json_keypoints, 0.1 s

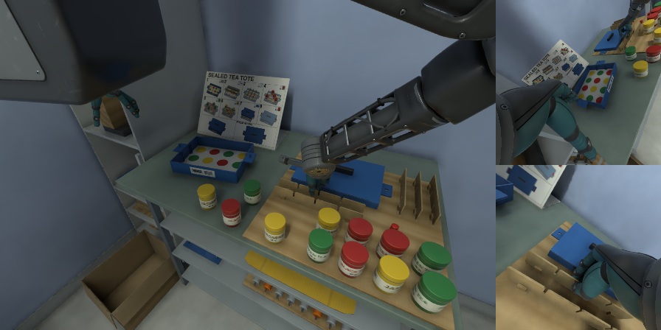R 311 -393 44, 0 0 -100, 97 -26 0, 0, tips 15 38 123, 24 50 124, 6 50 124, -10 40 62. L 303 246 244, 0 0 -100, -71 71 0, 96, tips 15 12 123, 21 -106 124, 4 -106 125, -13 -107 122. Base. Camera -242 -350 532, 77 23 -59, 26 -97 -5
{"right": {"points": [311.0, -393.7, 164.4, 301.5, -390.6, 44.4, 320.8, -395.8, 44.4], "thumb": [15.4, 37.6, 122.9], "index": [23.7, 50.5, 124.3], "middle": [5.8, 50.4, 124.1], "ring": [-10.0, 40.2, 61.6]}, "left": {"points": [303.2, 245.7, 363.8, 262.1, 287.0, 243.9, 344.2, 205.1, 243.7], "thumb": [15.1, 12.0, 123.1], "index": [21.1, -105.7, 124.2], "middle": [4.0, -106.2, 125.3], "ring": [-12.5, -106.9, 121.5]}, "base": [0.0, 0.0, 0.000]}

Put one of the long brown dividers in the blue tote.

{"right": {"points": [310.8, -393.6, 164.4, 301.2, -390.5, 44.4, 320.5, -395.7, 44.4], "thumb": [17.3, 54.0, 116.1], "index": [21.2, 42.4, 121.3], "middle": [5.5, 40.2, 119.5], "ring": [-10.0, 40.2, 58.6]}, "left": {"points": [303.1, 245.8, 363.8, 262.0, 287.0, 243.9, 344.1, 205.1, 243.7]}}
